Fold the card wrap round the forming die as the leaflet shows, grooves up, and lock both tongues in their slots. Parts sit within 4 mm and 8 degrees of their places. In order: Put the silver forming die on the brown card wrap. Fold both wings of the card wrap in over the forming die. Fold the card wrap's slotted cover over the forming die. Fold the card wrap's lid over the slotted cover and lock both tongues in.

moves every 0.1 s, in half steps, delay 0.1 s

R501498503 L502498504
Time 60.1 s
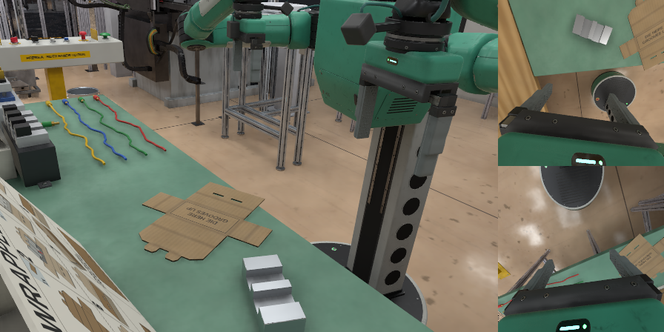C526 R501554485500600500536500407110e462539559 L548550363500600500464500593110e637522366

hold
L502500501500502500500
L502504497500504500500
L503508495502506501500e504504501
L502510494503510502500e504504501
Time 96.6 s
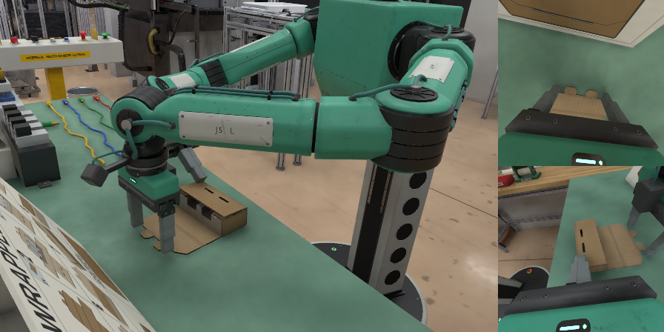C526 R482593421557558441429500430000e472570544 L464603385500600500430500572084e556544373

L501502503
hold
L502498501500500500484
hold
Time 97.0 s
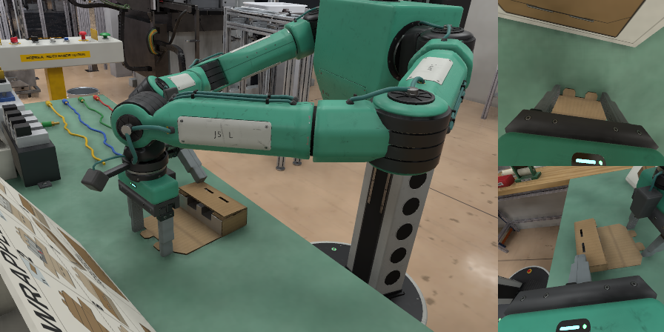C526 R482593421557558441429500430000e472570544 L464605386500600500430500572080e556544373

hold
hold
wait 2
L503482502
L507462504
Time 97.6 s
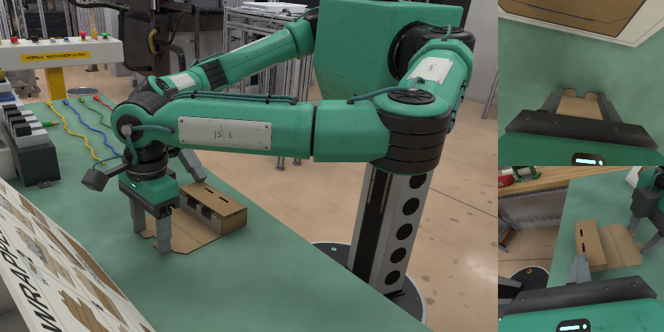C526 R482593421557558441429500430000e472570544 L464604386500600500430500572067e556544373

L512446511
L518440517e509474494
L522438524e509472494
L524444528e512476493
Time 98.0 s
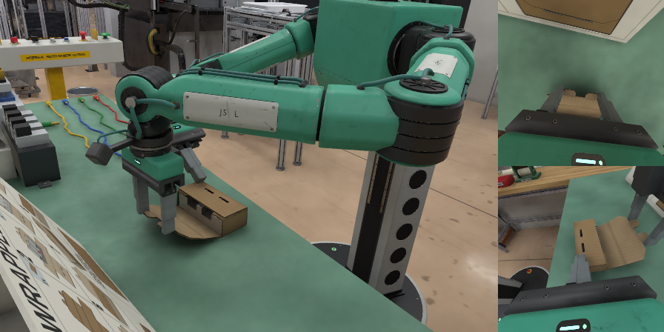C526 R482593421557558441428500430000e472570544 L466594388500600499430500571068e558540371

L526454529
L526466527
L520478521
L514488512502500501514
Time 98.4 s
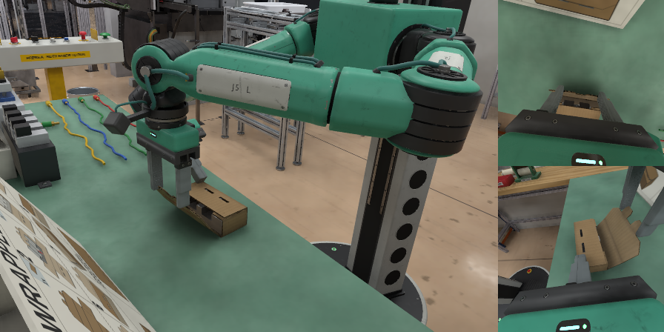C526 R482593421557558441429500430000e472571544 L472586393500600499430500571068e561536370

L507494507502500501512
hold
hold
L497502498502500497500
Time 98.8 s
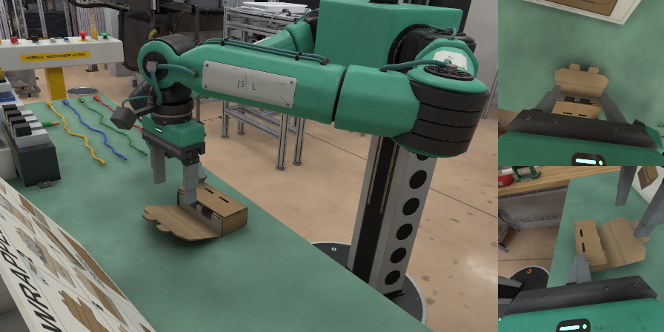C526 R482593421557558441429500430000e472571544 L473585394499600500430500571079e563536369

L484514484511500488500
L468528472519500479500
L464540471525500473500
L469546477526500472500
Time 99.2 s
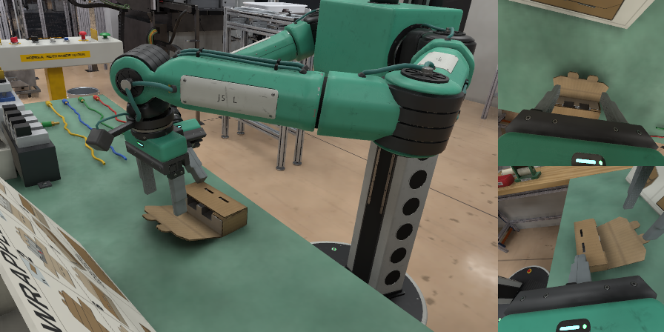C526 R482593421557558441428500430000e472571544 L468589390510599510430500571079e557538372

L479548484528500473500
L489546491528500473500
L498542499525500473500
L504536505522502474500
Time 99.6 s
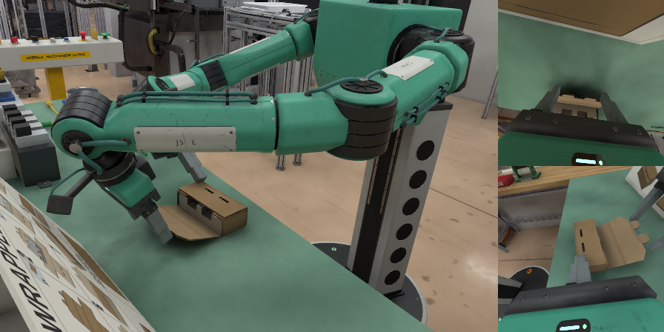C526 R482593421557558441428500430000e472571544 L464599386530590530430499571079e542544382

L504520505514502483500
hold
L503498502500500500500
hold
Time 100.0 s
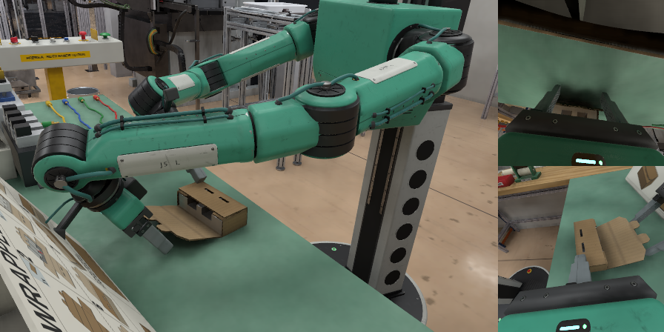C526 R482593421557558441429500430000e472571544 L465603387540584538431500572079e533548392

L504498505
L513498516
L525492524
L526468519500498500500
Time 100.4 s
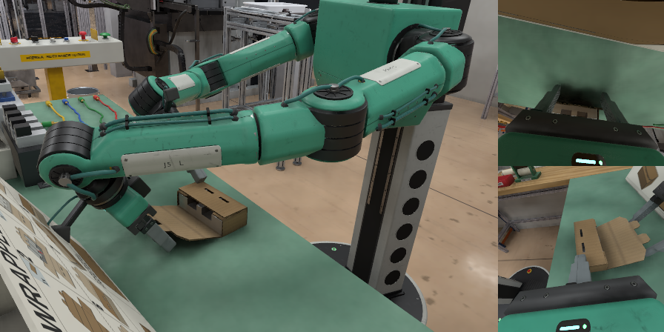C526 R482593421557558441429500430000e472571544 L466603389539584538431500572079e535548389

L519444515499498502500e521470476
L520438521489500512500e541456460
L529446529478500522500e564458447
L544456542475500527500e579468442
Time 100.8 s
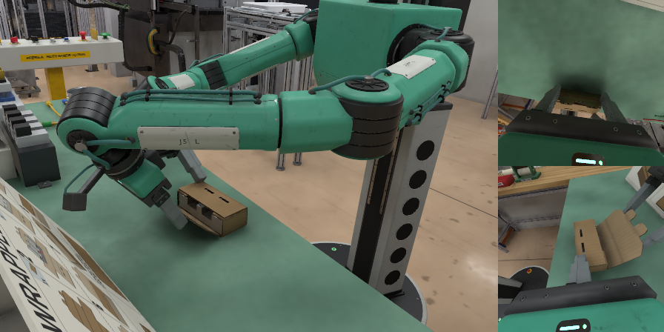C526 R481593421557558441429500430000e472571544 L471593392534588533430500572080e544543381

L553464550475500527500e578478451
L551482546477500523500e566486462
L539496538482500519483
L532516531491500511500
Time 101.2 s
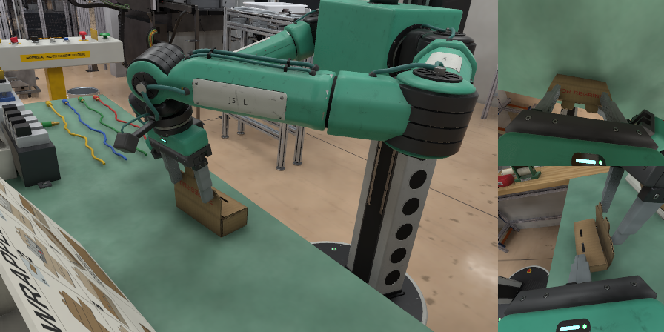C526 R482593421557558441428499430000e472571544 L481587401516597516430500571079e560537370

L524522526498500503460
L518528519
L508522513
L491490496
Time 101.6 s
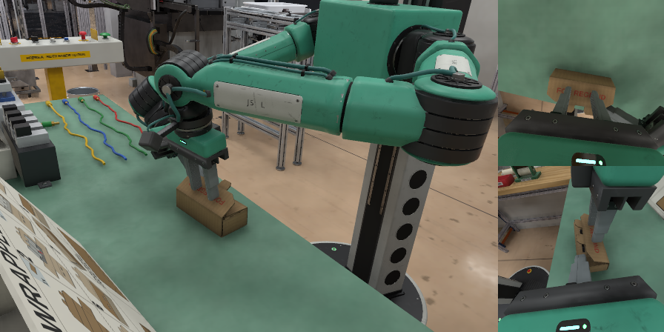C526 R482593421557558441429500430000e472571544 L485591405513598513430500571039e566538368

L473458479
L458448465506500494500
L454454457512500489500
L451466455513500487500
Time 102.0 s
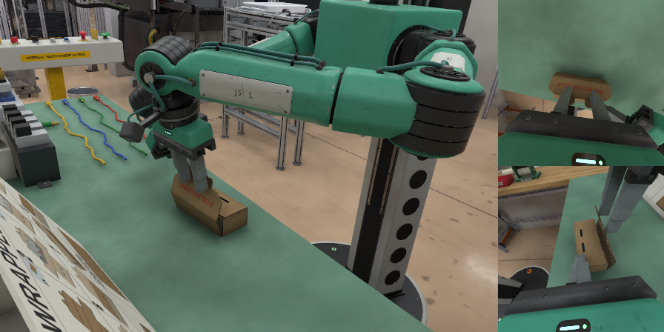C526 R482593421557558441428500430000e472571544 L479584400516597516430500571038e562536369

L453476459511500488500
L471486476507500493500
L489494491
hold
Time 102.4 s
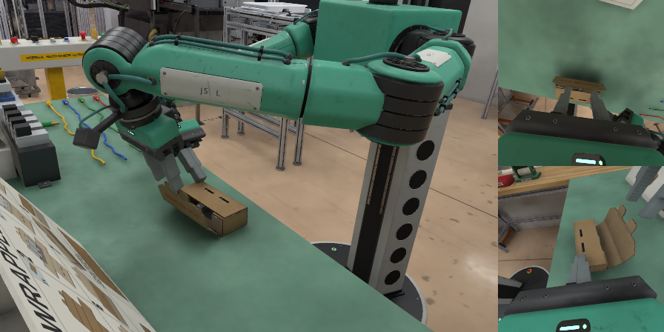C526 R481593421557558441429500430000e472571544 L471580393523595523430499571038e552535375

hold
hold
hold
L498500503
L496500502
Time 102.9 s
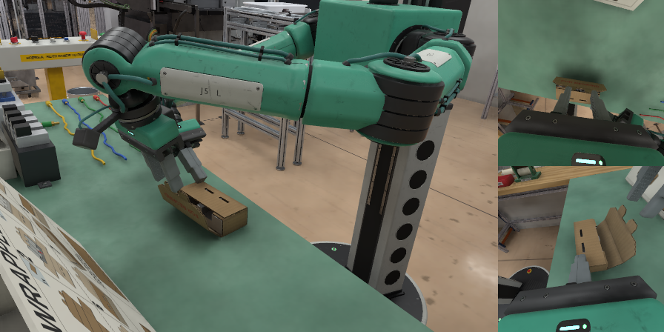C526 R482593421557558441428500430000e472571544 L471580393523595523430499571038e552535375

hold
hold
hold
L507508507e498500499
L514516512501500498500e503504495
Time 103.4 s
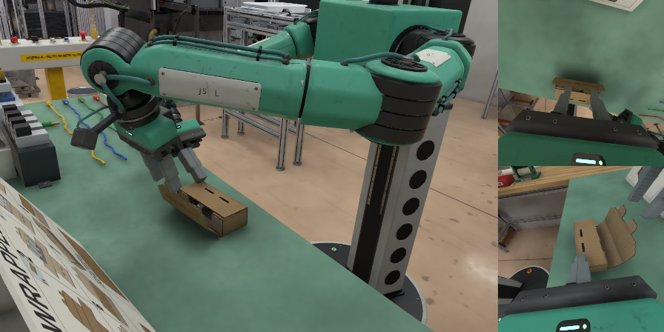C526 R482593421557558441428500430000e472571544 L471580393523595523430499571038e551535375

L516524513503500495500e501510498
L512530511506500492500
L505536503
L499546497502500497500
